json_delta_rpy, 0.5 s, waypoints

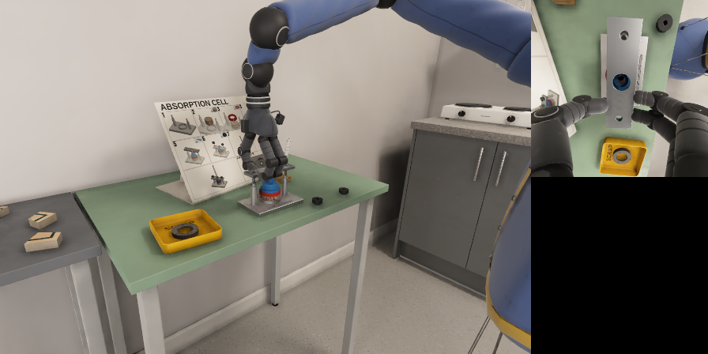R 696 61 90, -1 -2 -100, -98 19 1, 33, tips 0 -28 157, 15 28 160, -15 28 159. Base. Camera 169 646 359, 62 -71 -33, -75 -66 1

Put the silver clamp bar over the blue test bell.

{"arm": {"position": {"x": -0.7, "y": 1.2, "z": -7.6}, "rotation": {"roll": -0.3, "pitch": 0.1, "yaw": -0.1}, "grip": 0.12, "thumb": {"thumb_x": 0.0, "thumb_y": 20.0, "thumb_z": -11.2}, "index": {"index_x": 0.0, "index_y": -18.9, "index_z": -8.1}, "middle": {"middle_x": 0.0, "middle_y": -18.2, "middle_z": -8.5}}, "base": {"forward": -0.1, "left": 0.0, "turn_left": 0.0}}
